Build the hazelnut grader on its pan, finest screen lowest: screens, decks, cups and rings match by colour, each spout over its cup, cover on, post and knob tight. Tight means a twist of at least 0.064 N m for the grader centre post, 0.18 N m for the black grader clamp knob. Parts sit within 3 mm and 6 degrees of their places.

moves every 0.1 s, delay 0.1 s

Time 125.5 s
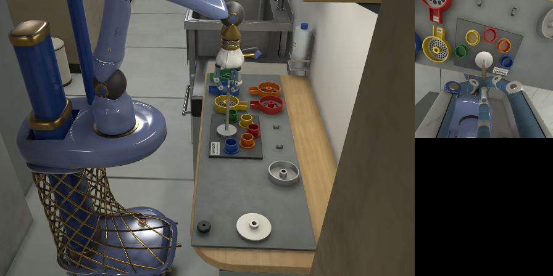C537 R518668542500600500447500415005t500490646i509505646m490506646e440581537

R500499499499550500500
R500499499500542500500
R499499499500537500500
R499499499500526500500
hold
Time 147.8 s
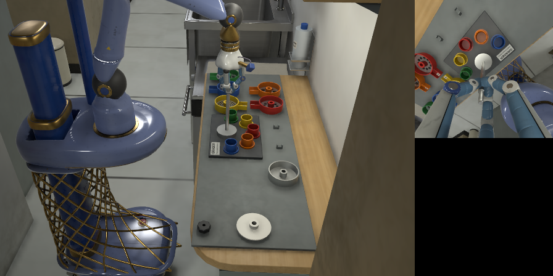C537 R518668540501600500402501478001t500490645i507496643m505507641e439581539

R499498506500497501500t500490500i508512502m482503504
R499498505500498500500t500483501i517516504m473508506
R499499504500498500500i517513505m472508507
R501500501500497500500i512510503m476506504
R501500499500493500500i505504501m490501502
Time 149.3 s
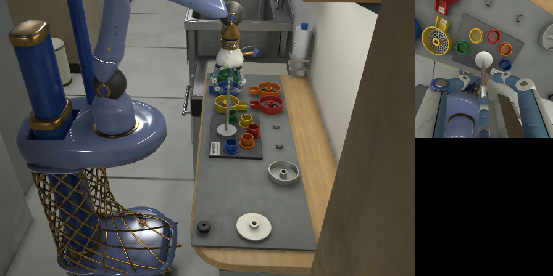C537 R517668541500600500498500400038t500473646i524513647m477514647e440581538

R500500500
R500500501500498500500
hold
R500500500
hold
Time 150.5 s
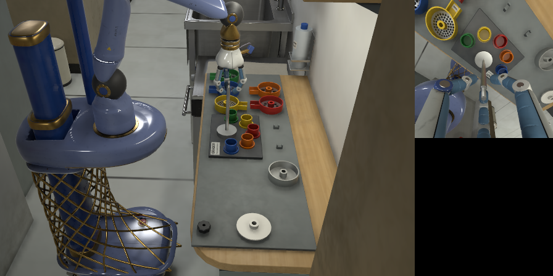C537 R517668541500600500514500401025t500479647i517510647m482510647e440581538

R500500500500503500500t500506500i495497500m505497500
R500500500500505500500t500506500i495497500m505497500
R500500500500509500500t500505500i495497500m505497500
R499500500500513500500t500506500i495497500m505497500
R499500501500516500500t500502500i495497500m505497500
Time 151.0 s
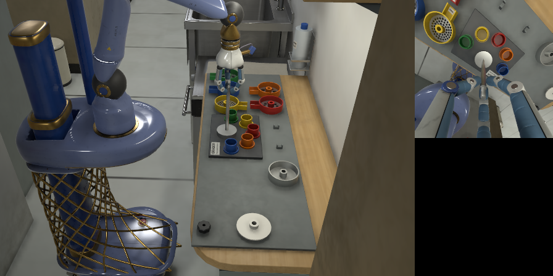C537 R517668541500600500501500400010t500486647i511506647m489506647e440581538

R499500500500519500500t500502499i498499499m502499499
R500500500500521500500t500510494i486492491m513492491
R500500500501521500500t500520488i475486481m523486482
R500500500501521500500t500525484i468483473m529482475
R500499500500521500500
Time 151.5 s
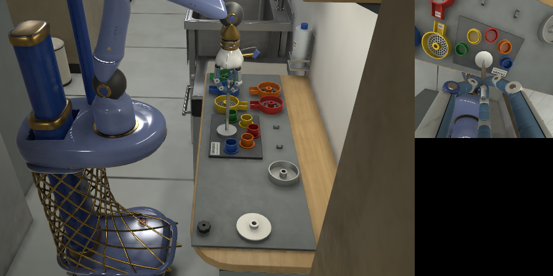C537 R517668541500600501466501406006t500489646i510504647m493506646e439581539

R500499500500521500500i468485474
R501499500500521500500m525481477
R500499500500521500500i467487474m524479477
R500499500500521500500
R500499500500521500500
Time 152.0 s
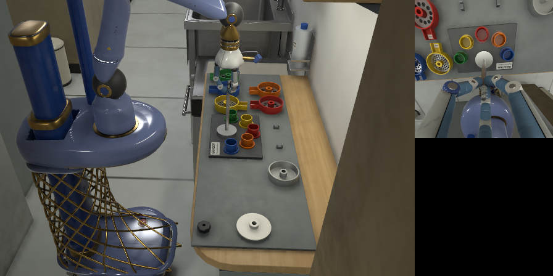C537 R517668542500600501433501425005t500489646i511503646m495508645e439581539

R501499500500521500500i466488474m522477477
R501499499500521500500
R501499499500520500500t501523486i465491475m521475478
R501499499500513500500t501523486i465491474
R500499500t501523486i466493475m521473477
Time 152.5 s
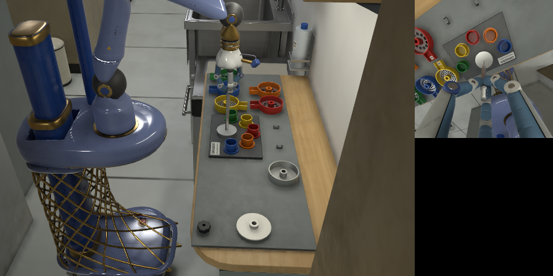C537 R517668542500600501413501451005t500489646i510500646m495509646e440581539

hold
Rt501523485i466494475m521472476
R500499500500501500500
R500499500500507500500t501523486i466495475m520471476
R499499501500514500500t501523486m520470476
R499499501499518500500t501523485i465496475
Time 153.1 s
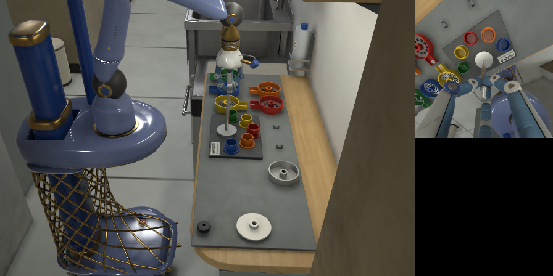C537 R517668542500600501408500461005t500489646i510500646m495509646e439581539

R499499501499519500500t502523485i465497475m519469475
R500499501500516500500t502523485i465498475m519468475
R500499501500513500500t502523485m518468475
R500500500500499500500t502523485i465499475m518467475
Rt502523485i465500476
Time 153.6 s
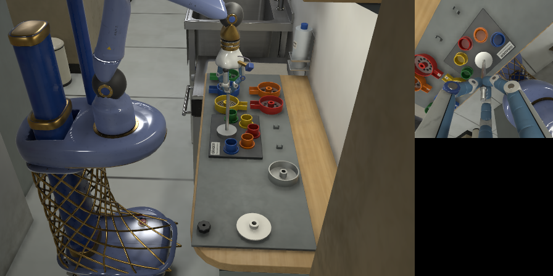C537 R517668541500600500402500480004t500489645i508500645m494509646e440581540

Rt502523485i466501477m518466474
Rt502523486i467501478m519465474
Rt502523486i467502478
Rt501513492i478503488m513474484
Rt500492498i507504500m494504500
Rm491506502
Rt500492497i513507504m485509505
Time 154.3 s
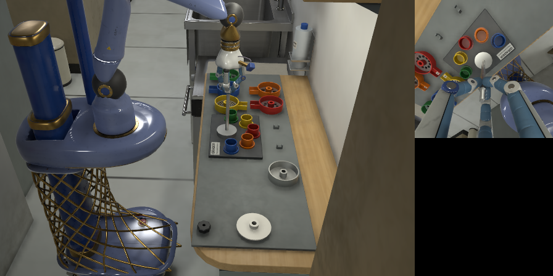C537 R517668541500600500403500478012t500485644i511503645m490511646e440581540

Rt500489499i515509506m485509505
Rt500484502i515509505m484508504
Rt500485503i513510503m486505501
Rt500490503i511509501m487504500
Ri511509501m488504500
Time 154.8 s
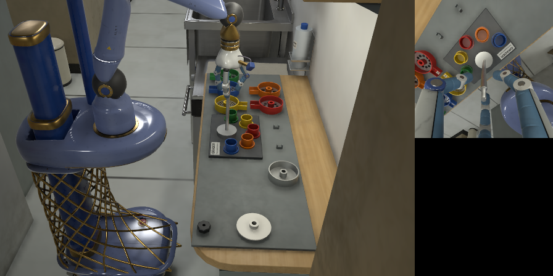C537 R517668542500600500403500477054t500466645i530515651m468521651e440581540

Rt500498501i511508500m487505499
Ri511508500m488505499
Ri511507498m488505498
Ri511507498m489506497
R500499500i511506497m489506497
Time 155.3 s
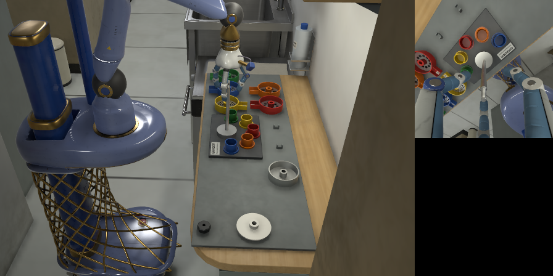C537 R517668542500600500403500477080t500464646i545526650m451528649e440581540

R499492500500499500500i512507497m490505497
R499483500500497501500i510506497
R501472499499492502500
R505466496499487503500i503502499
R514480486499482503500
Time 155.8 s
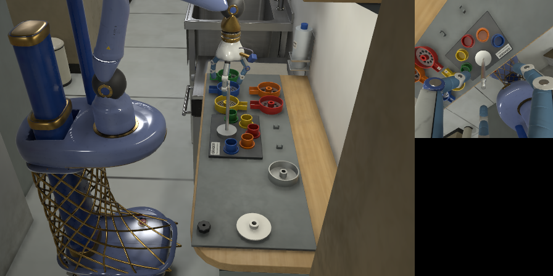C537 R518658541498600499406498467097t500464646i558533646m442533646e439581540

R525502474498479504500
R533522469498478505500
R533533470497477504500
R530537470497477503500
R528537470497477503500
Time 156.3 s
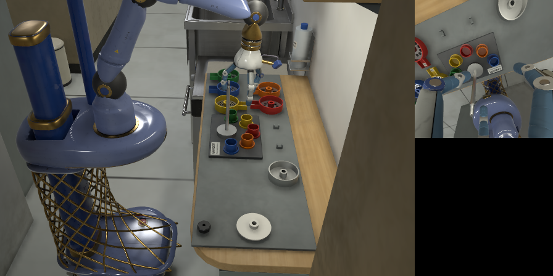C537 R532667527492599493426490434097t500464646i558533646m442533646e458588536

R529538468496477503500
R530538468496477502500
R531538468495477501500
R531537469495476501500
R530536470495477501500
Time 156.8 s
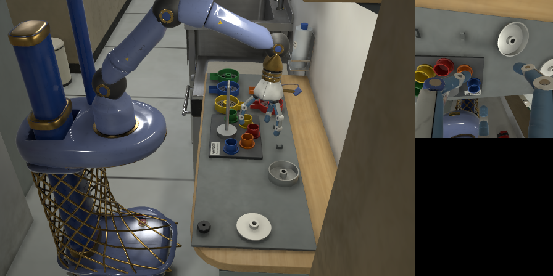C537 R548687510491598483460481410097t500464646i558533646m442533646e476601530

R529535470495477500500
R524532474496480500500
R520527479496482499500
R514521484497488499500
R510516489498493499500
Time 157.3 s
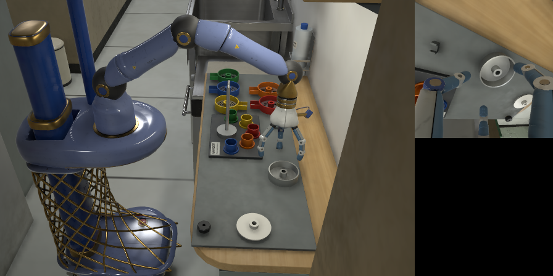C537 R559702498497597475491475404097t500464646i558533646m442533646e486614525

R505511493499496499500e503506494
R502504497e500502495
hold
hold
R501505500
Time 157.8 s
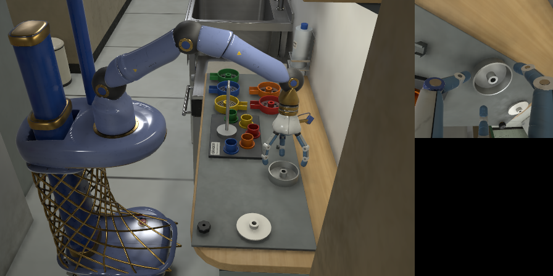C537 R561704496498597474494474404097t500464646i558533646m442533646e486615523

R501510499
R501514498
R500514499
R500513500
R500510500
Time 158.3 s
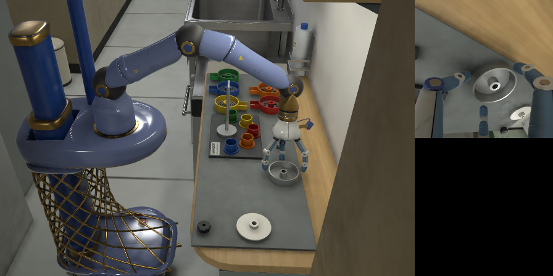C537 R561711495498597474494474404097t500464646i558533646m442533646e488618523

R500505500
hold
hold
R500500500500501500500t500501500
Ri491495500m509495500
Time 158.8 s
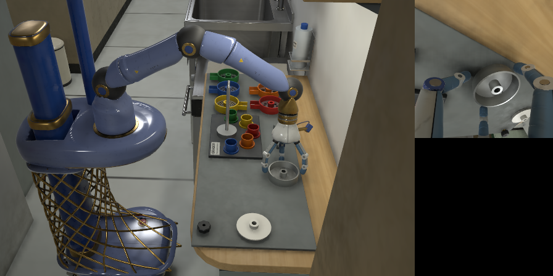C537 R561712495498597474493474404097t500465646i558533646m442533646e489619523

Rt500512500i489494501m511494501
Ri489494500m511494500
Ri487493500m513494500
Ri485493500m515494500
hold
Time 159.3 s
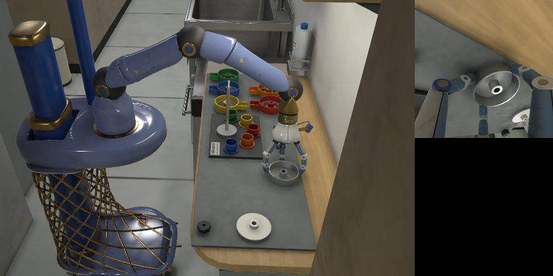C537 R561712495498597474493474404081t500475647i553529647m447529646e489619523

Ri486495501
Rt500503500
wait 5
R497494503
R493486507499499500500
R489478512499498500500
R485472517500498500500
R481467522500497500500
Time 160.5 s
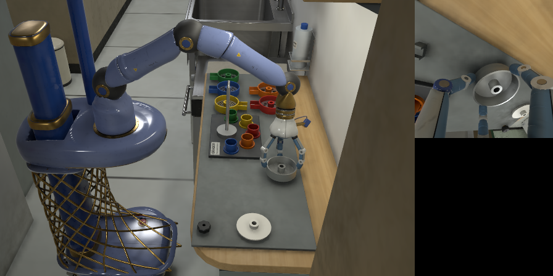C537 R558706499499596474495474404081t500475648i553529647m447528646e484611526

R478462526500496500500
R476459529500496501500
R475458531500496501500
R475458531500496501500
R475459530500496501500
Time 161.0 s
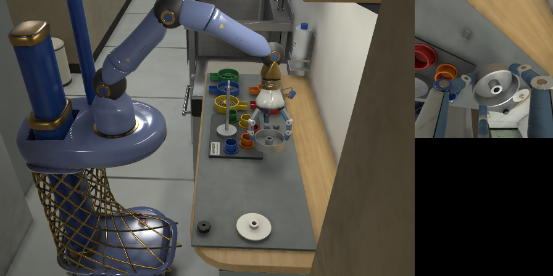C537 R546686513502596474502474404081t500475648i553528647m447528646e468595533

R475460530500496501500
R475460530500496501500
R474459530500496501500
R474458530501496501500
R474459530501496501500
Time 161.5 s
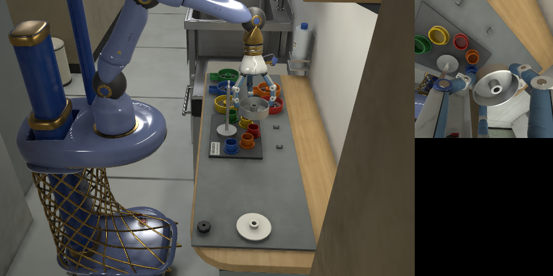C537 R533666528504596474509473404081t500475648i553528647m447528646e451585539

R473459530500496501500
R473463530500496501500
R473469530500496501500
R476485526500497501500
R481500522500498501500
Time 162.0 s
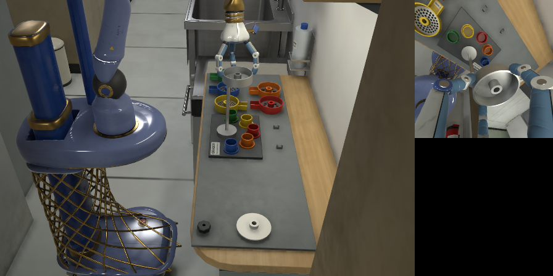C537 R520648544506596474516474405081t500475648i553528647m447528646e436580542

R489511514
R495514506500499501500
R499510502
hold
R500499500
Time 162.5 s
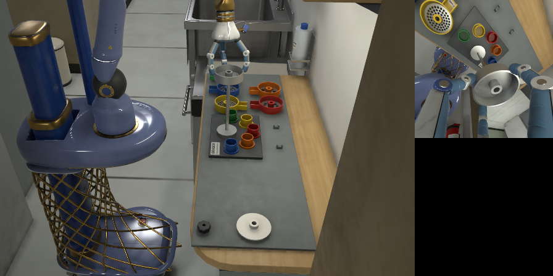C537 R515653549505597474519474405081t500475648i553528647m447528646e435580543

hold
hold
hold
R500502500501500500500
R501504500502500500500
R501507500
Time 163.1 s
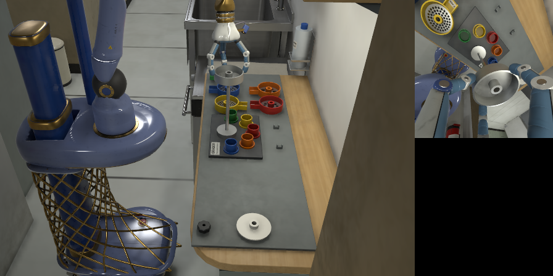C537 R516653549505597476518475405081t500475648i553528647m447528646e435580543

R500510500
R499514500
R499517500
R499520500
R500524501
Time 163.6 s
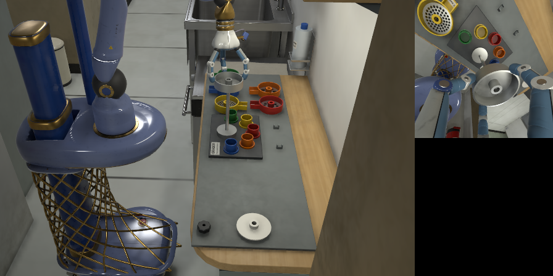C537 R515661549505597476518476405081t500475648i553528647m447528646e436580543

R500527501
R500528500
R500530500
R500533501
R500534501
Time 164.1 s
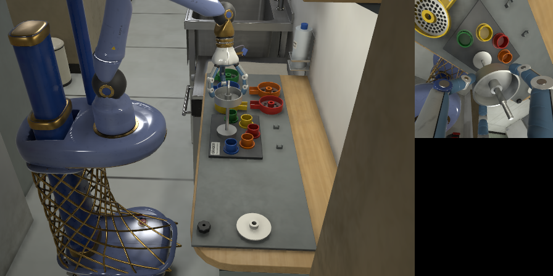C537 R516677549505597476519476405081t500475648i553528647m447528646e442582543

R499534500e515504497
R499532500
R500530499
R501526500
R501522501501500499500
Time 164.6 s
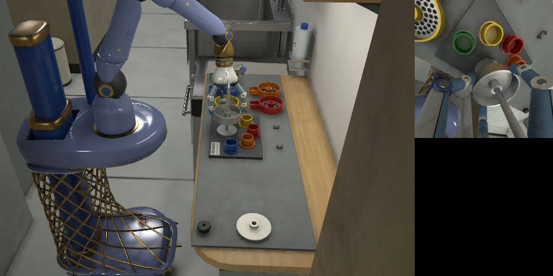C537 R516694549505597476518476405081t500475648i553528647m447528646e451585543

R501519501
R500517500
R500514500
R500512500
R500509500
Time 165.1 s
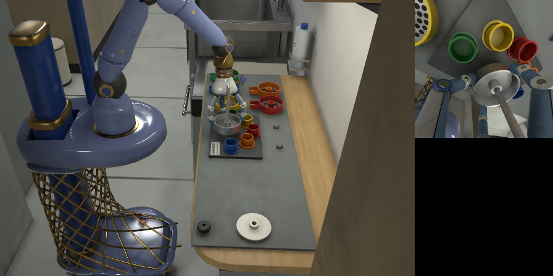C537 R516703549505597477518476405081t500475648i553528647m447528646e456587543

R500506500
R500503500
hold
hold
Rt500488500i508505500m493504500
Rt500490498i510506498m492505499
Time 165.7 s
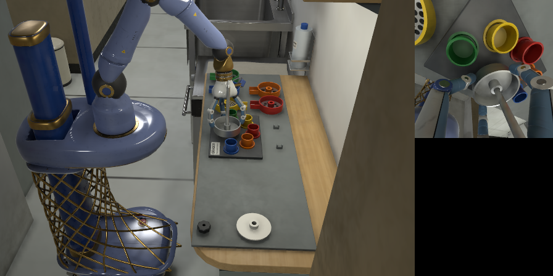C537 R516704549505597477518476405082t500474648i553528647m446528646e457588543

Ri512507498m490506499
Rt500487499i507505498m494504499
Rt500491500i500501500m500502500
Rt500494501i496499501m503500501
R500500500i495498501m504500501
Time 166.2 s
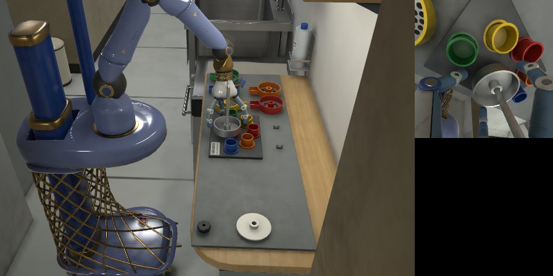C537 R516704549506597477518476405106t500457646i562535646m439534646e457588543

Rt500501501
Rt500501500
Ri499500500
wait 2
R499493502
R499485506500498500500
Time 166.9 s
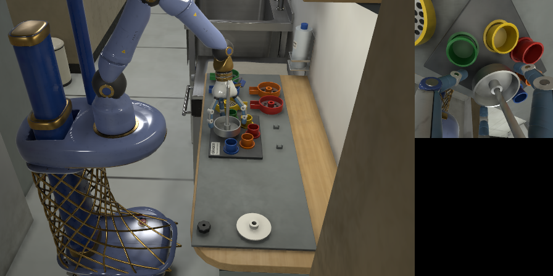C537 R516704550506597477518476405102t500458647i558533646m441534647e456587543

R499479513499495500500
R499478521498492500500
R499483533498490500500
R499490543498489500500
R498500549498488500500
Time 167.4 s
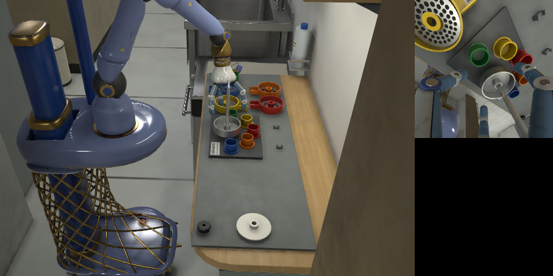C537 R515695563509596475532474409102t500458647i558533646m441534647e452586547

R498506551499487500500
R497508549499487500500
R498508546499488499500
R499508540499489499500
R500509532499491499500
